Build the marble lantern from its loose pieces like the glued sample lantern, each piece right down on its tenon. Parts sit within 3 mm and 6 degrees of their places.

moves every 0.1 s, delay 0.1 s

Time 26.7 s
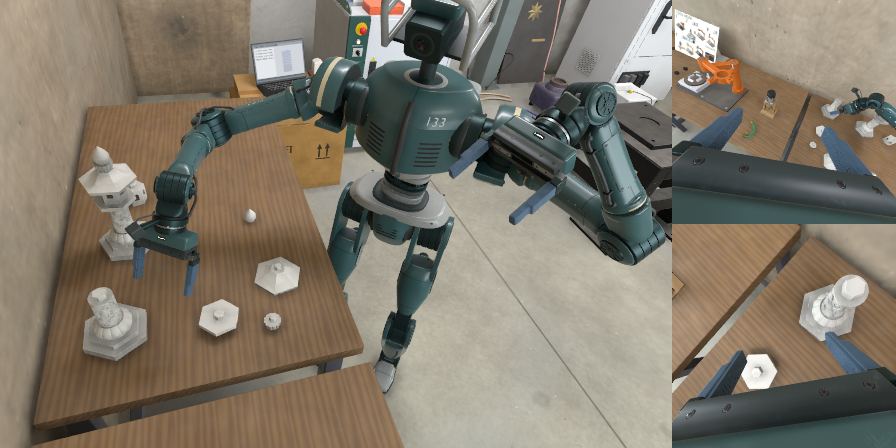C543 R427693396488590458404500528110e435653493 L563598374428549451445501583110e649629391

R536529509500483499500
R536530510500484500500
R532528509500488500500
R524524507500493500500
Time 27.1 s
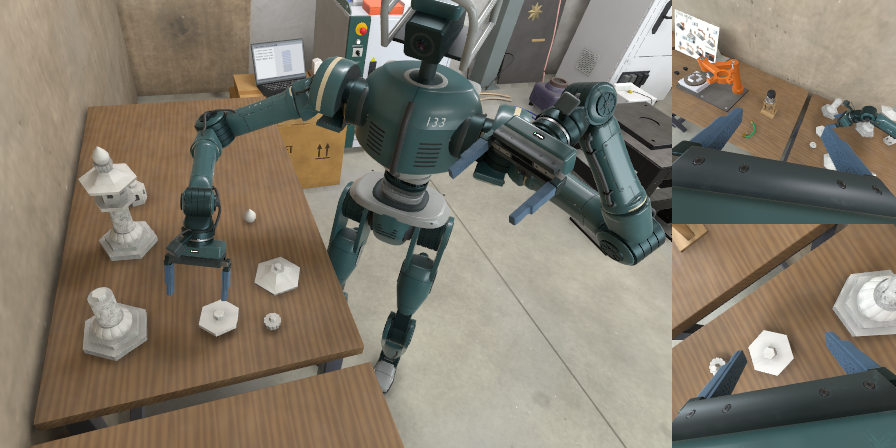C543 R443706399499590457400500503110e436658498 L563598374428549451445501583110e649629391

R515519504
R507513502
R503507501
R501503500
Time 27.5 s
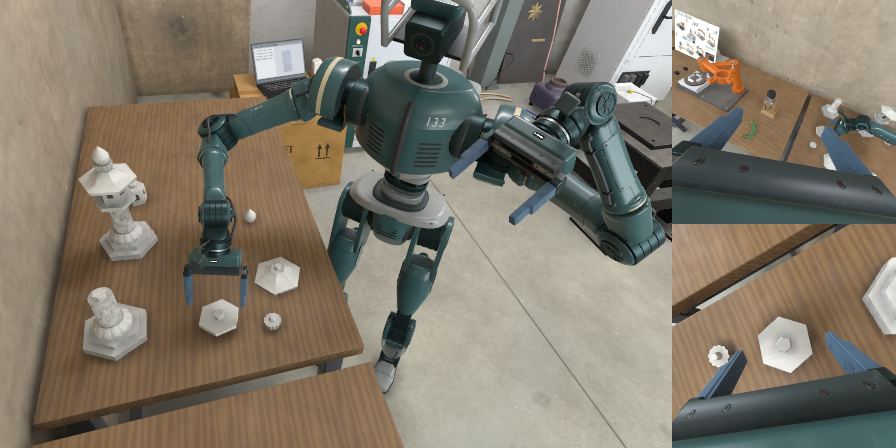C543 R451715401501590457400500497110e438661499 L563598374428549451444501583110e649629391

R500502500
hold
hold
hold
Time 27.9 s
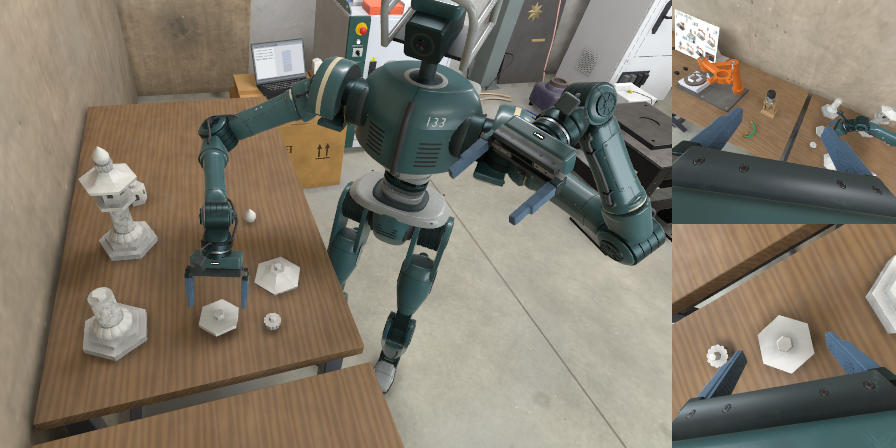C543 R451716401501590457400500497110e438661499 L563598374428549451444501583110e649629391

R501507497
R501515495501499500500
R501521496
R500523497
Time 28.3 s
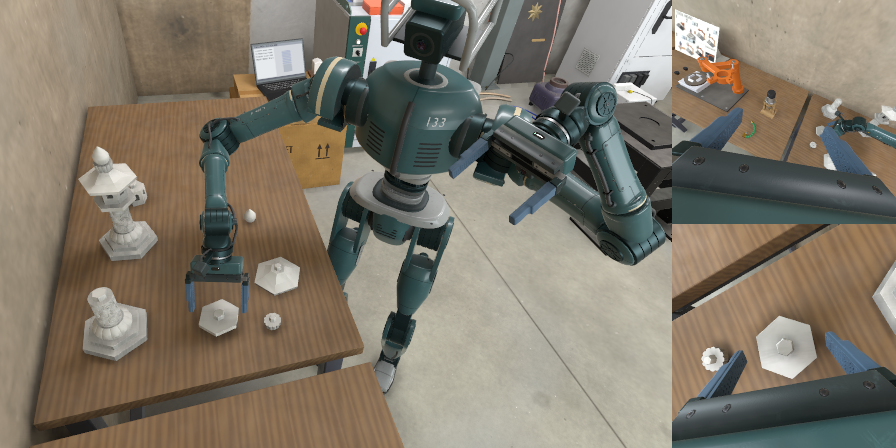C543 R451720400502591458400500496110e439663497 L563598374428549451444501583110e649629391

R500521498
R500516499
R500509500
R500503500
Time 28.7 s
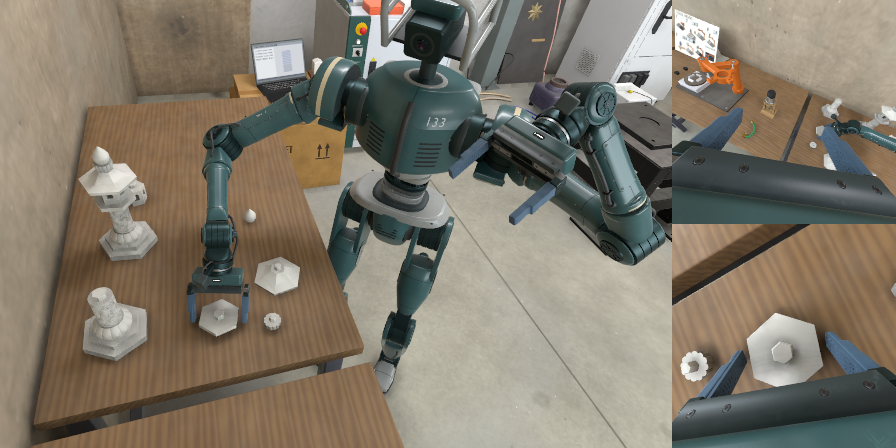C543 R451729399502591458400500496110e441666496 L563598374428549451444501583110e649629391

hold
R500500500500500500460
R500500500500500500460
R500500500500500500460
R500500500500500500460
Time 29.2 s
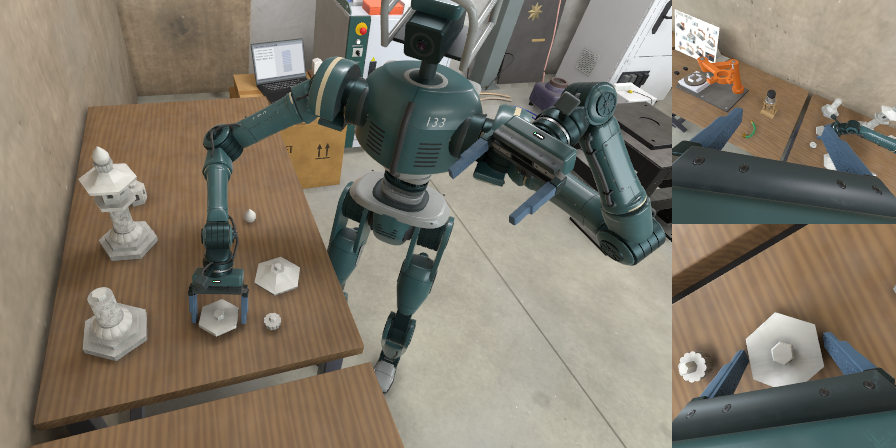C543 R451729399502591458400500496101e441667496 L563598374428549451444501583110e649629391

R500500500500500500460
R500500500500500500490
R500500500500500500490
R500500500500500500490
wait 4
R498490500500501500500
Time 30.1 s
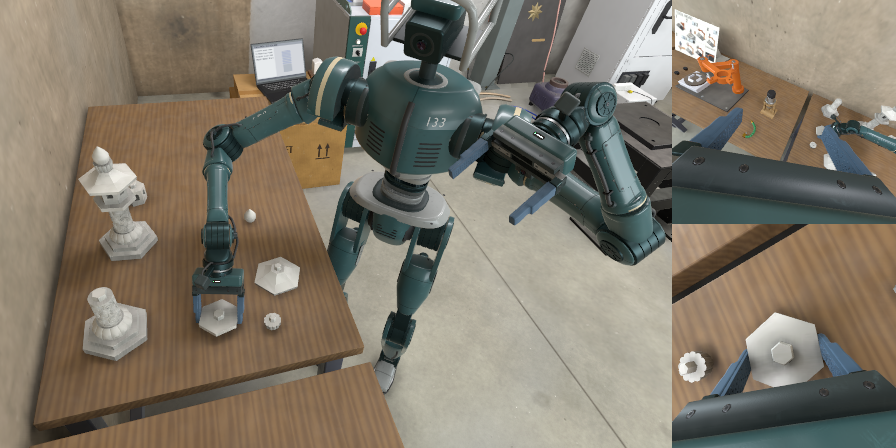C543 R451729399502591458400500496087e441667496 L563598374428549451444501583110e649629391

R495480499500502500500
R486468496499506500500
R478462494500510500500
R470460493500514500500
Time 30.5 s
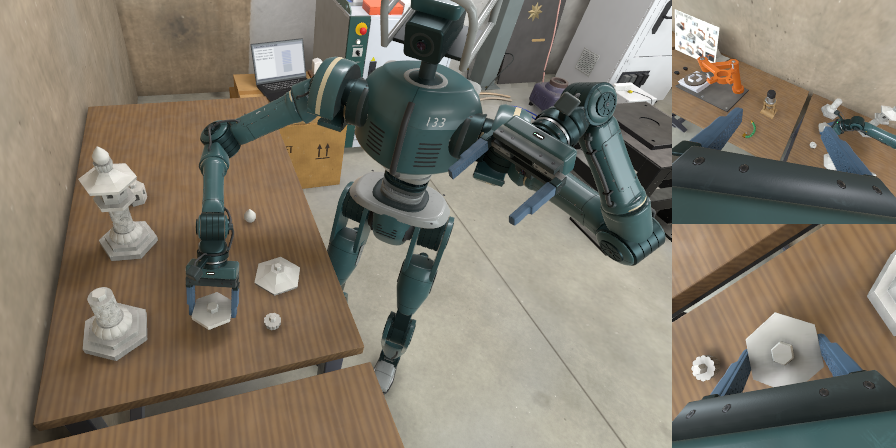C543 R447719398499591458400500503087e439664496 L563598374428549451444501583110e649629391

R466462492500516500500
R466464492500516500500
R467464492499517500500
R468465493500517501500
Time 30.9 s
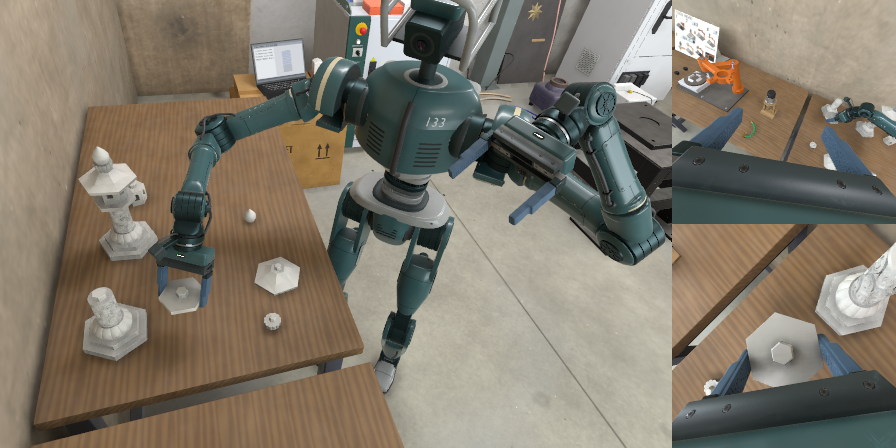C543 R432703396489591459404501527087e437658493 L563598374428549451444501583110e649629391

R467465493500517501500
R466468493500517500500
R465474493500516500500
R460483491500514501500
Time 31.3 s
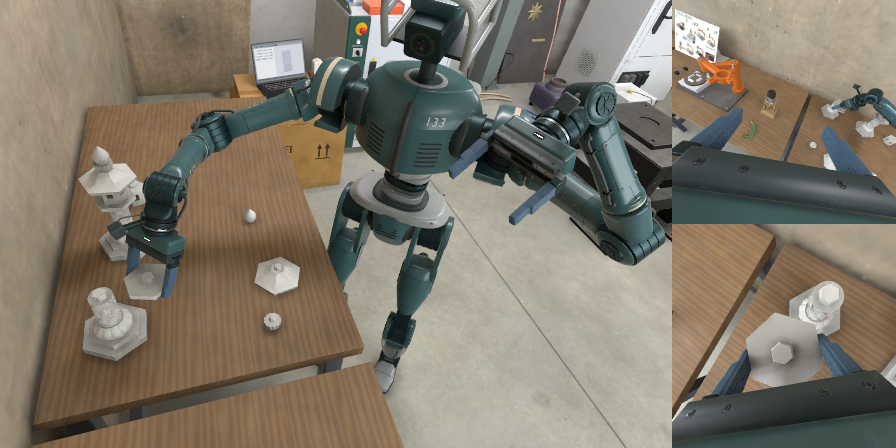C543 R417689393479591464414500551087e437653487 L563598374428549451444501583110e649629391

R456493490499513501500
R459500491499510501500
R466503493500506501500
R478504495500503501500
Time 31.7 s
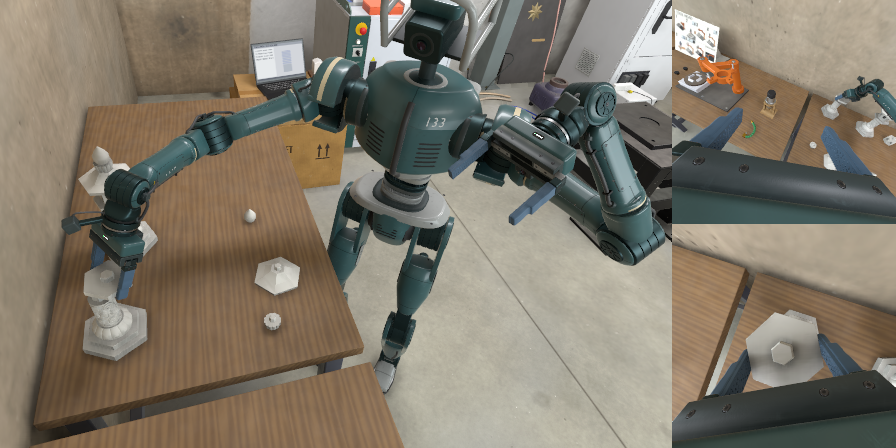C543 R398687390473591468424500565087e438649478 L563598374428549451444501583110e649629391

R490505497
R496504499
R498503500
R499501500
